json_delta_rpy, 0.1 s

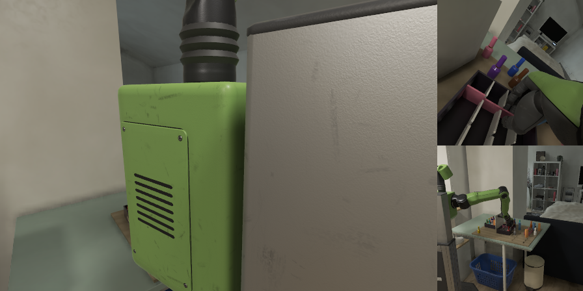R 475 -480 868, 6 -5 -100, 96 -29 7, 9, tips 15 34 124, 24 56 125, 7 58 125, -10 42 58. Base. Camera -127 218 1310, 59 -78 -22, -80 -60 0

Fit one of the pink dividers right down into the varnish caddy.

{"arm": {"position": {"x": -0.1, "y": 0.1, "z": 0.9}, "rotation": {"roll": -0.2, "pitch": -0.1, "yaw": 0.0}, "grip": 0.10}}
